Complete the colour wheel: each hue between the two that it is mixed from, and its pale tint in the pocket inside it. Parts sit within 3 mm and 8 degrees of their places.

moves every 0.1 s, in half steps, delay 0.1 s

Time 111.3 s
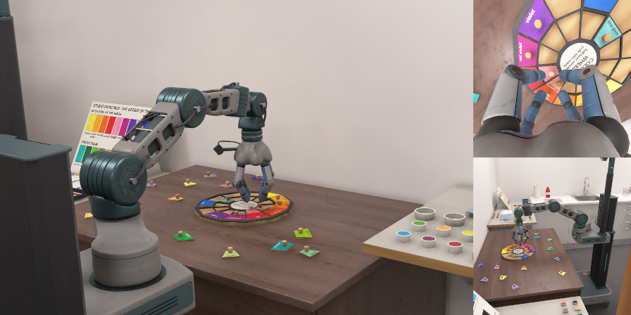C514 R507644729500600500566500575042t500470657i530500657m500531657r470500658e464569671

R518496516500416500500
R512498510500436500500
R507498507502458500500
R503498504502480500500e500508500
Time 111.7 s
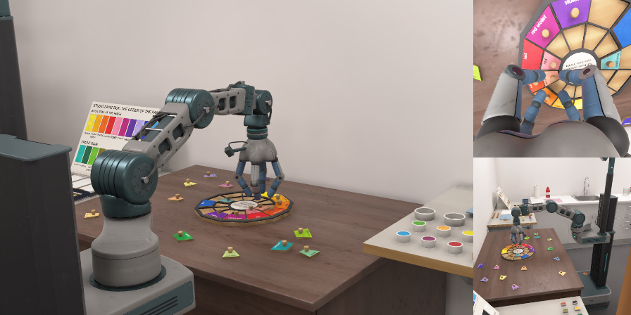C514 R511643732500600499517501598042t500470657i530500657m500531657r470500658e469570673

hold
hold
hold
hold
R500520500i498500499m500498499r503500499
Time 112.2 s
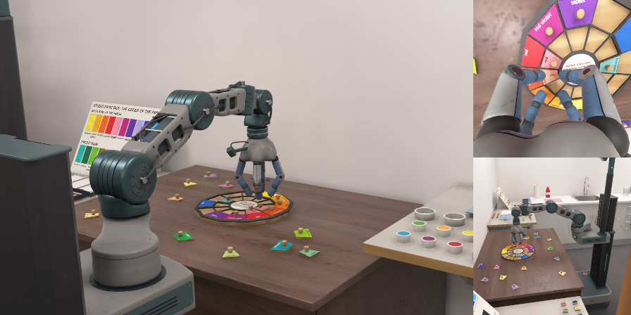C514 R511643732500600500512500599042t500470657i530500657m500531657r470500658e469571673

R498536500500498500500t500504499i493500498m500493498r508500498
R498538500t500501500i498500500m500499500r502500499
R500528498t500504499i494500498m500494498r506500498
R500516498t500499500i500500501m500500501r501500500
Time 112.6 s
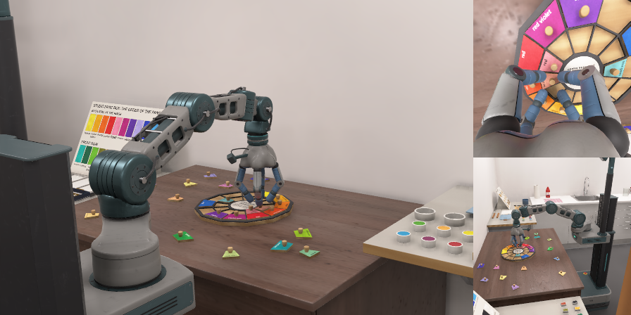C514 R511648732500600500511500599036t500472656i526500656m500527656r474500656e469573674

R500508500t500503499i494500498m500494498r506500498
Rt500500501i500500501m500501501r499500501
Rt500504499i495500498m500495498r505500498
Rt500498501i502500501m500502501r498500501
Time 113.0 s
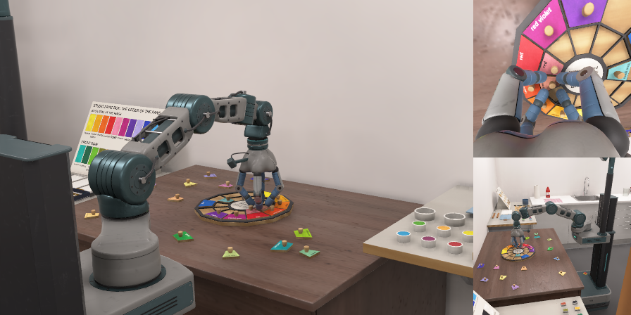C514 R511651732500600500511500599032t500474657i523500656m500524656r477500656e469573674

Rt500502499i496500499m500496499r504500499
Rt500508501i494500502m500494502r505500502
Ri492500502m500492502r507500502
Rt500509501i492500502m500492502r508500502
Rt500501500i498500500m500499500r501500500
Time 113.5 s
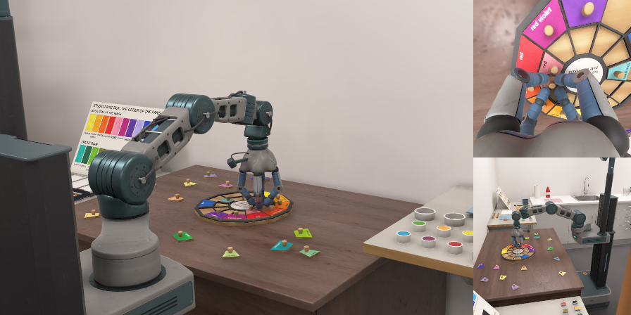C514 R511651732500600500511500599020t500480657i518500657m500519657r482500657e469573674

Rt500506498i492500496m500492496r508500496
Rt500508496i487500493m500487493r513500493
Rt500509496i485500492m500486493r514500493
Rr513500493
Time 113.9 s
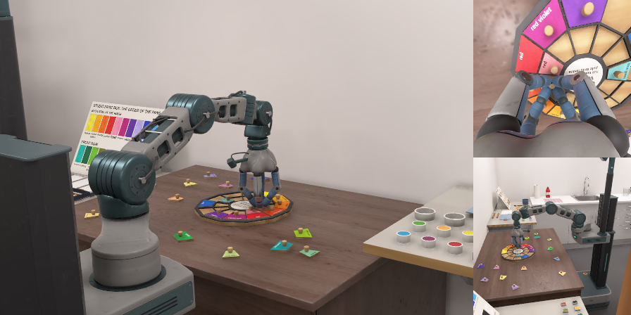C514 R511651732500600500511500599009t500486656i513500657m500514656r486500656e469573674

R500498500i487500493
R500488500
R500480500
R500480500
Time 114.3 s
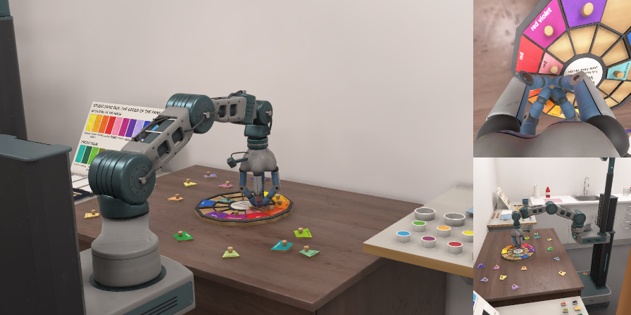C514 R511650732500600500511500599008t500487656i513500656m500513656r487500656e469573674

R500486502
R500490502500502500500
R500492502
hold
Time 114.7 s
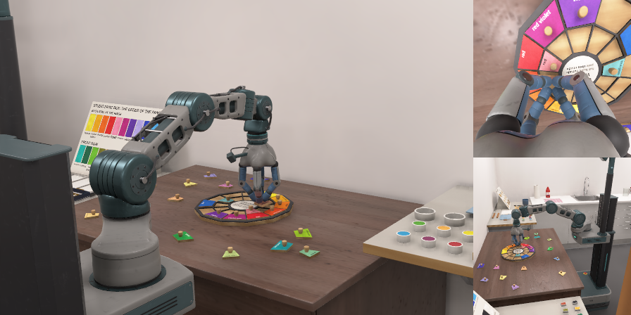C514 R511647732500600500512500599008t500487656i513500656m500513656r487500656e469572674

hold
R500500500
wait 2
R500510500
R500522498
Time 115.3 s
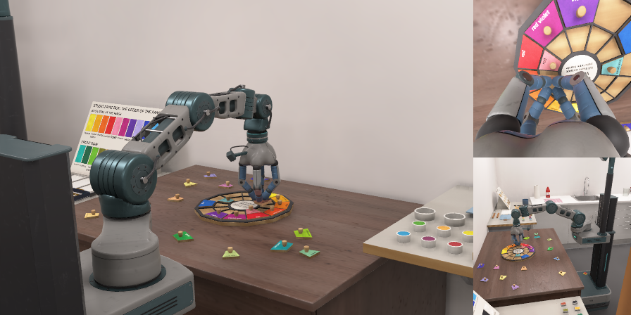C514 R511646733500600500512500599008t500487656i513500656m500513656r487500656e470572674

R500524498
R500518500
R500514500
R500510500
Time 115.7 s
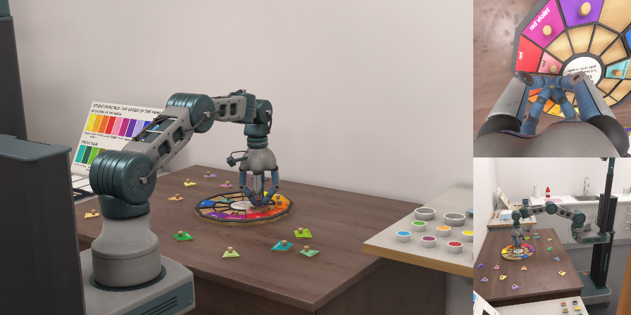C514 R511650732500600500512500599008t500487656i513500656m500513656r487500656e470573674

R500506500
R500504500
hold
hold
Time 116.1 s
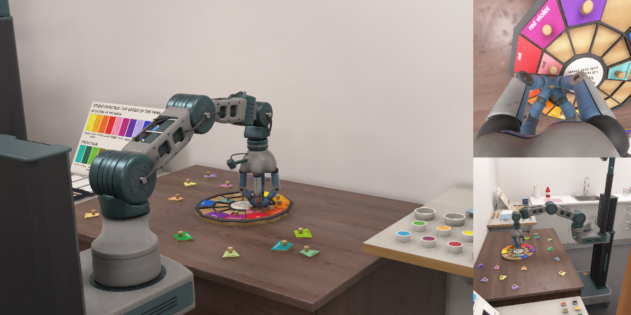C514 R511651732500600500512500599008t500487656i513500656m500513656r487500656e470574674

Rt500503499i493500497m500494497r507500497
R498500502t500501500i500500501m500501500r501500500
Rt500498500i502500500m500502500r498500500
R498498500t500496500i504500500m500504500r496500500
R500486500t500491500i509500499m500508500r492500500
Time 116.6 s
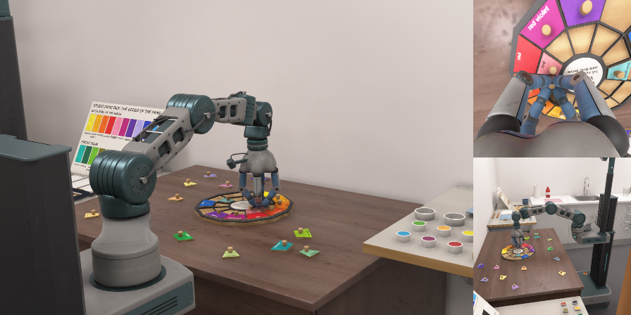C514 R511651733500600500512500599011t500485656i515500657m500515656r485500657e470574674

R499462496t500497501i504500500m500503501r497500500
R495414480500502500500t500493501i508500501m500508501r492500501
R490374461500504500500t500493501i507500501m500507501r493500501e477440467
R487376439500506500500m500507500r493500500
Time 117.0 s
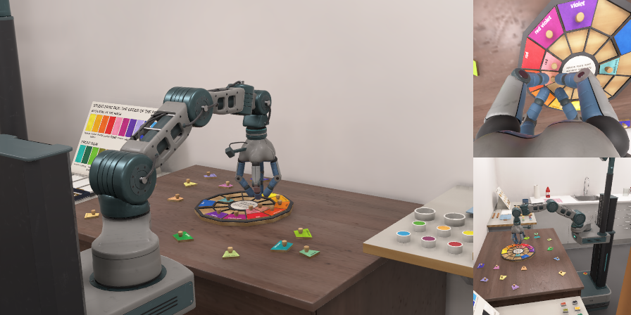C514 R510639730500600500513500599026t500477657i522500657m500522657r478500657e468569672

R485408421498506500500t500495500i506500500m500506500r495500500
R483444406498508500500r496500500
R479468392498510502500t500497500i504500500m500504500r496500500
R473486381498510502500
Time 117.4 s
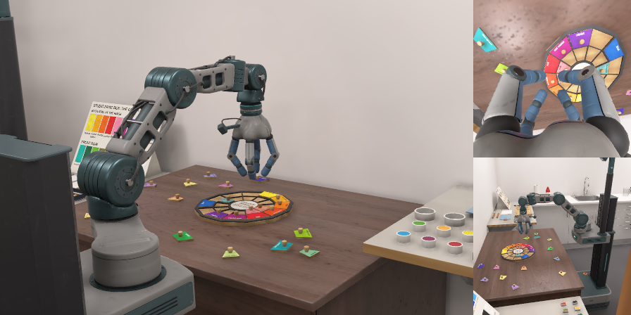C514 R507622713501600501518499598039t500471657i529500657m500529657r471500658e460555661

R472498375498508500500t500496500i504500500m500503500r496500500
R472500373498508500500
R472496371496510501500t500497500i504500500m500504500r497500500
R473496368496510501500t500498500r498500500
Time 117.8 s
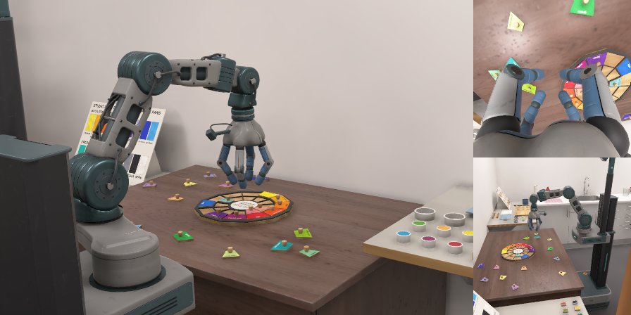C514 R501621688500600501524499597046t500467657i533500657m500532657r467500658e448544643

R471498369498510500500
R472498375498510500500
R476498384496510501500e452486444
R481500406496508503500
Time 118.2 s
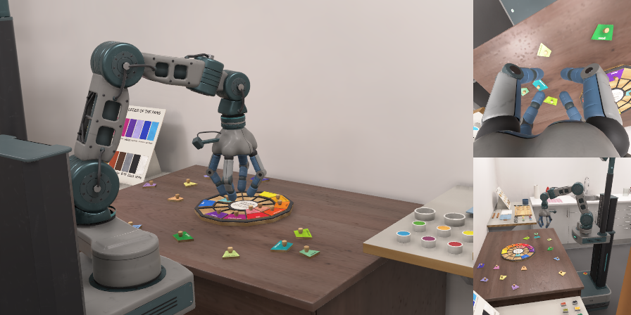C514 R496621661501600501531499595050t500466657i535500658m500535657r466500658e436536628

R483500426498508502500
R491500449498506500500
R494500469
R496500484498502500500
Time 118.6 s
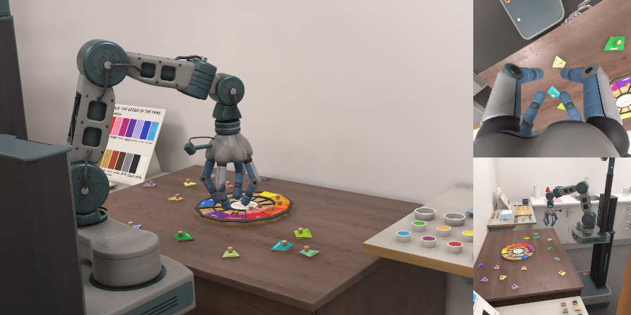C514 R493621648500600501536499593050t500466657i535500658m500535657r466500658e429534621

hold
hold
hold
hold
B498500503
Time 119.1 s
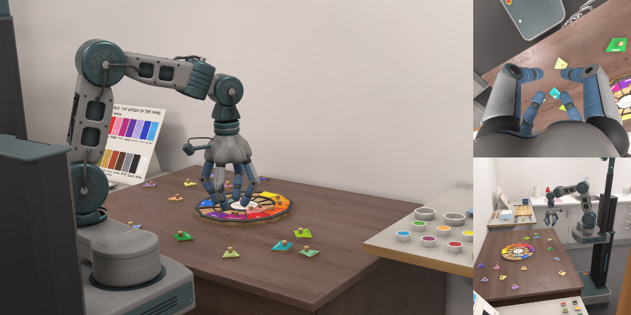C514 R492621646500600500536500593050t500466657i535500658m500535657r466500658e429534620

B493500511
B485500524
R498498498 B476499537
B468499548
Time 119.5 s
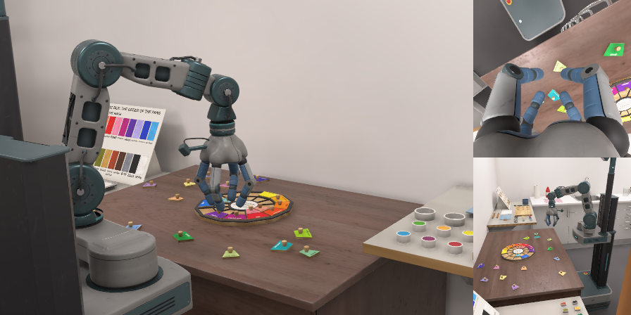C514 R488621646500600500533500594051t500466657i535500658m500535657r466500658e425534618

B462498556
R498500500 B457497564
B453497570
B450497572
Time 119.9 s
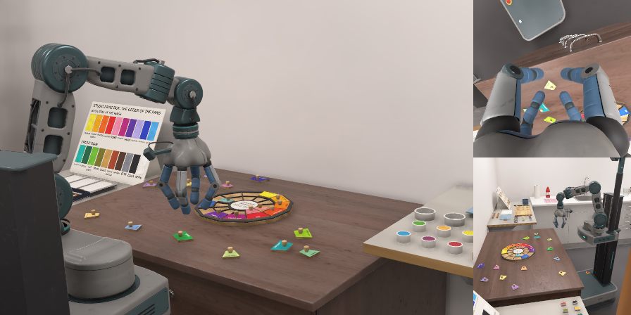C514 R465621642500600500517500599051t500466657i535500658m500535657r466500658e408534603

B449496575
B448496577
B449496573
B452497568
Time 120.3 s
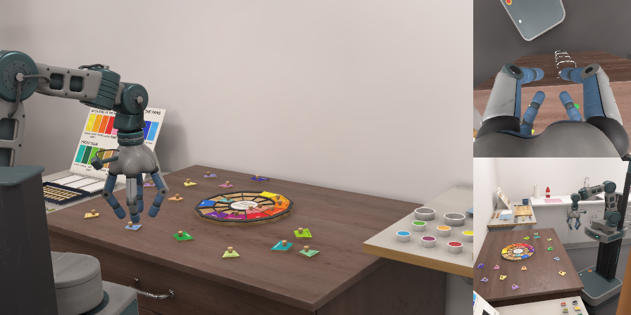C514 R436621629500600500494500600051t500466657i535500658m500535657r466500658e389534578

B457497562
R502500502 B462498555
B468498546
B475499535
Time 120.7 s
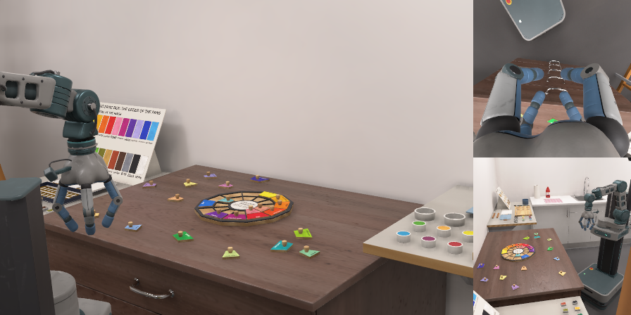C514 R414621612500600500474500597051t500466657i535500658m500535657r466500658e378534554

B483499523
R502502502 B492499511
B499499506
B505499510
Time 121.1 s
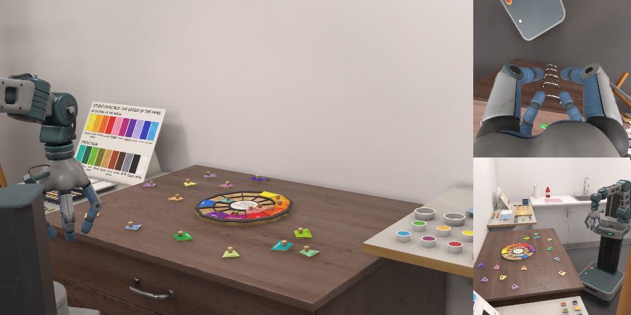C514 R406620604500600500467500594051t500466657i535500658m500535657r466500658e375534543

R502500502 B509499521
R500500502 B513500533
R498500500 B517500542
B521500550
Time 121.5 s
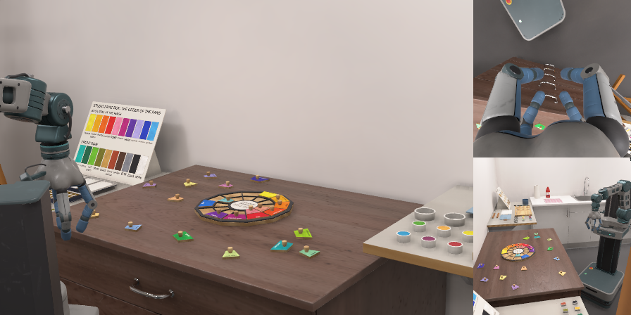C514 R402621608500600500462500593051t500466657i535500658m500535657r466500658e373534545

B525501558
B528501566
B530502572
B532502577
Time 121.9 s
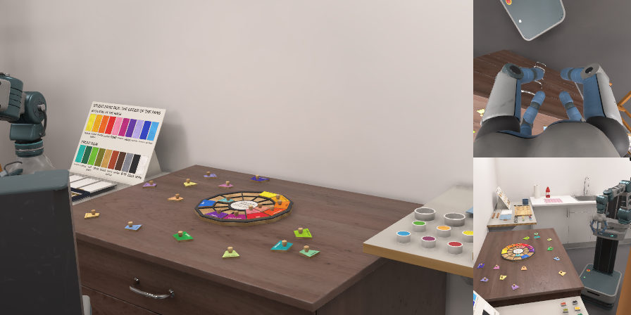C514 R384621616500600500448500585051t500466657i535500658m500535657r466500658e367534549

R498500500500498500500 B534502581
R498500500 B535503583
B536503586
B536503584
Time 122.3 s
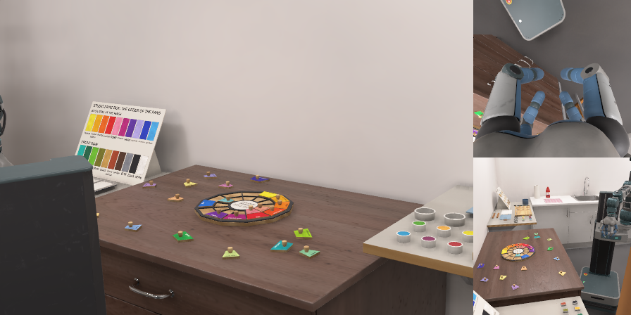C514 R358621622500600500429500571051t500466657i535500658m500535657r466500658e356534553

B535503582
B534503580
B533503576
B531503570
